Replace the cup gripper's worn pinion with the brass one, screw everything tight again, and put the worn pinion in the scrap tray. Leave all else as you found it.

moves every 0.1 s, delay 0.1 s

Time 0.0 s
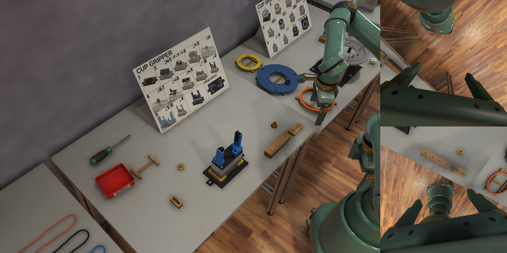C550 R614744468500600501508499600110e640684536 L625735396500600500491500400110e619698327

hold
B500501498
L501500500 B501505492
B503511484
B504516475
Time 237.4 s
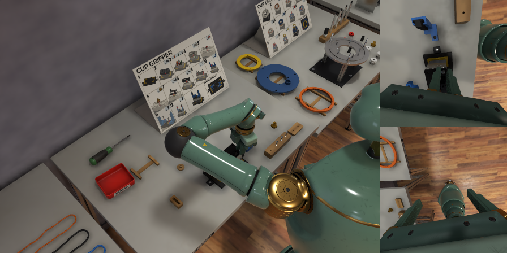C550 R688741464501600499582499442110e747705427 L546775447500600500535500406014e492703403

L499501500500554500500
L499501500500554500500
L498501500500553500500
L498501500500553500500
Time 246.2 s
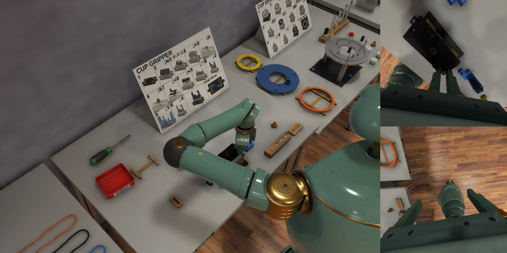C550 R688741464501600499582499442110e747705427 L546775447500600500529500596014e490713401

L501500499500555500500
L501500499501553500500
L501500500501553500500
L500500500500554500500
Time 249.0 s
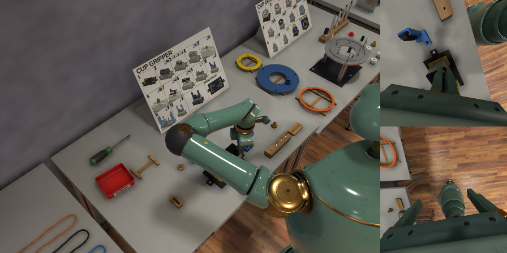C550 R688741464501600499582499442110e747705427 L545775447500600500521500402008e492701403

L499500499500447500500
L499500499500446500500e498506498
L500500499500446500500
L500500499500446500500
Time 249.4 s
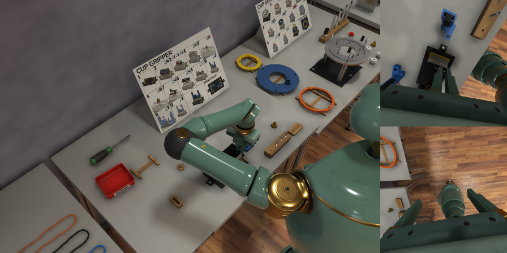C550 R688741464501600499582499442110e747705427 L546775447500600500586500450008e491705402

L500500499500446500500
L500500499500446500500
L500500499500446500500
L500500499500447500500
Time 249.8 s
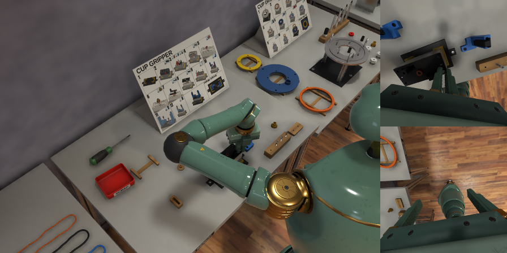C550 R688741464501600499582499442110e747705427 L546775447500600500595500531008e490709402

L500501499500446500500e500507500
L500501499500446500500
L500501499500446500500
L500501499500447499500
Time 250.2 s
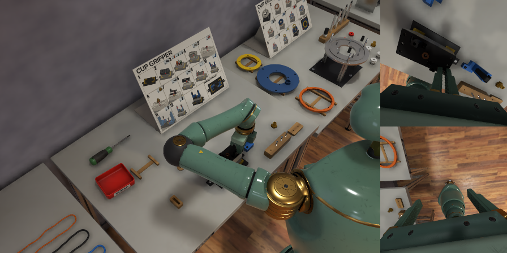C550 R688741464501600499582499442110e747705427 L546775448500600500541500591008e490713401

L500501499500450499500
L500501499499470500500
L500501499499490500500
hold
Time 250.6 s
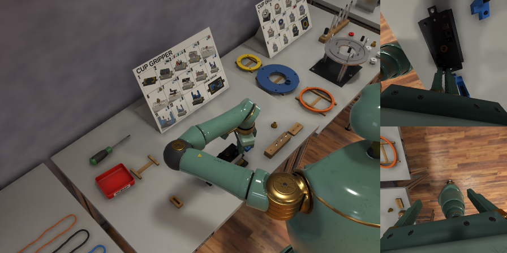C550 R688741464501600499582499442110e747705427 L546775448500600500475500597008e490717401

hold
L500501499500524500515
L500501499500547500506
L500501500500553500500e501488502
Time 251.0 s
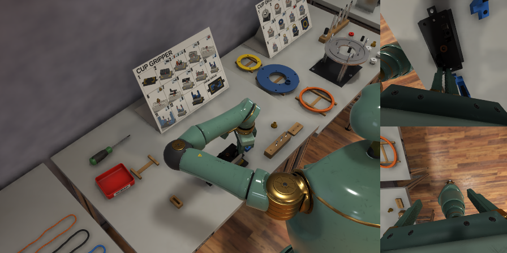C550 R688741464501600499582499442110e747705427 L546775448500600500488500599008e490716401

L500500501500555500500
L500500501500554500500
L498501502501554500500
L497502503501555500500
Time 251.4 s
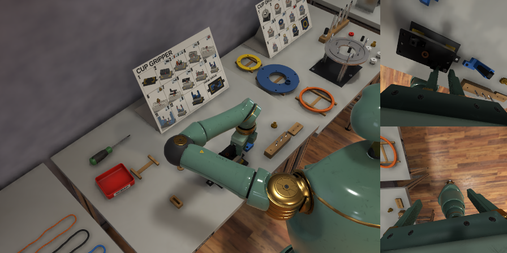C550 R688741464500600499582499442110e747705427 L547774446500600499564501576024e490711402

L497503506502555500500
L498504507502556500500
R499500502500500500500 L498505506501556500500e501490501
L499503506502556499500
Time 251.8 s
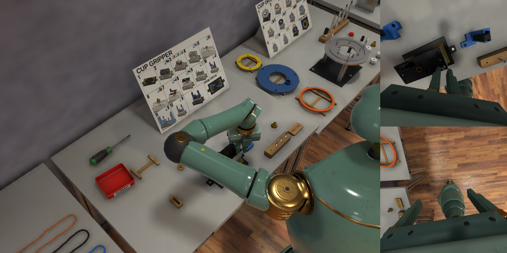C550 R688741464501600499582499442110e747705427 L546774445499600498600501505015e491708402

L500504509502555499500
L499504511502555499500
L499504512503556499500
L499505512504556498500
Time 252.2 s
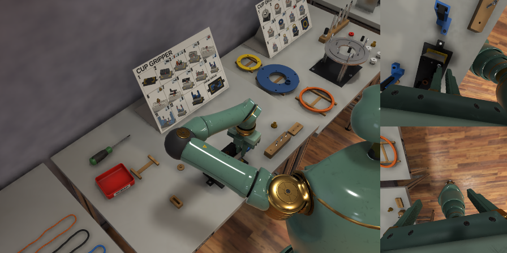C550 R688741463500600500582499442110e747705427 L546774444499600497571498430010e491703402

R499501504 L499506513504557498500
L498506512503556499500
L498507512503555499500e502493502
L498506508503555499500e502493501
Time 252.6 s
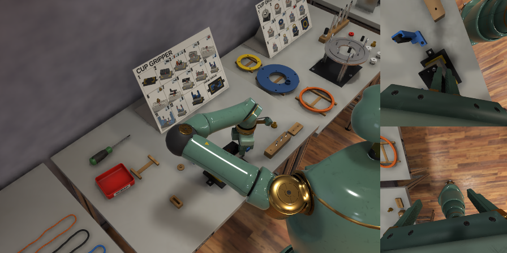C550 R688741463500600500582499442110e747705427 L546773445499600498494498400011e492700403

Re500499499 L498506507503556499500e502494501
L498507509502555499500e502495502
L497507509502551500500
L496507508502531500500
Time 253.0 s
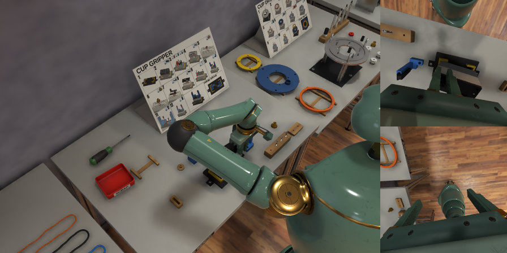C550 R688741464500600500582500442110e747704427 L547773446501600499422500437016e493696403

L497507510502508500484
L498507510502480500500
L499507510503458499500
L499509507502448499500
